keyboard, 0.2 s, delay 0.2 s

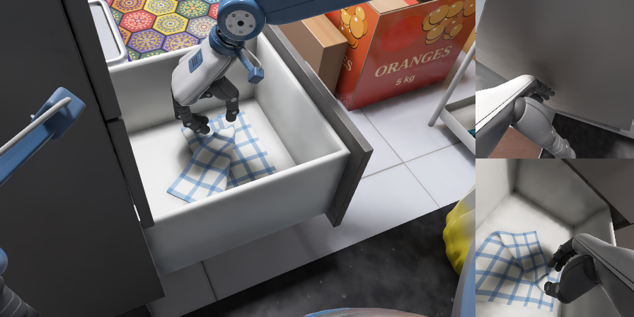R -35 678 613, 27 95 14, -95 29 -12, 38, tips 21 37 177, 34 96 178, 9 96 178, -14 57 94, -30 56 85. L -244 382 126, 0 100 0, 93 0 -37, 136, tips 21 16 175, 30 -149 177, 6 -149 178, -18 -150 173, -40 -147 146. Camera 911, 1 80 60, 100 -2 0

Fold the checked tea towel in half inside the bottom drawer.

R> a10 f1 s22 k1 e7 j4
